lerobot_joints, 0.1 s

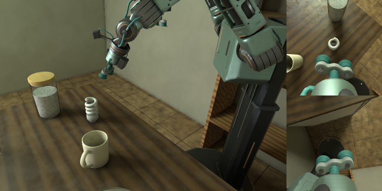R joints 146 -2 67 85 59 -58 141, 452 62 1268, 0 12 -99, 70 -71 -8, 40. L joints 143 -5 -27 97 -33 -20 168, 637 326 1135, 44 -7 -89, -27 -96 -6, 40. Torso joints 725. Camera 457 993 1443, 5 -86 -50, -100 -8 4
{"right_j1.pos": 146.4, "right_j2.pos": -2.2, "right_j3.pos": 66.8, "right_j4.pos": 84.6, "right_j5.pos": 58.6, "right_j6.pos": -58.3, "right_j7.pos": 140.9, "right_grip.pos": 100, "left_j1.pos": 142.6, "left_j2.pos": -5.3, "left_j3.pos": -27.3, "left_j4.pos": 97.2, "left_j5.pos": -32.7, "left_j6.pos": -19.6, "left_j7.pos": 168.1, "left_grip.pos": 100, "t1.pos": 724.8}

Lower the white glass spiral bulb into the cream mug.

{"right_j1.pos": 146.4, "right_j2.pos": -2.3, "right_j3.pos": 66.7, "right_j4.pos": 84.4, "right_j5.pos": 58.6, "right_j6.pos": -58.4, "right_j7.pos": 140.9, "right_grip.pos": 100, "left_j1.pos": 138.2, "left_j2.pos": -2.3, "left_j3.pos": -20.2, "left_j4.pos": 87.2, "left_j5.pos": -25.2, "left_j6.pos": -32.6, "left_j7.pos": 169.5, "left_grip.pos": 100, "t1.pos": 724.8}
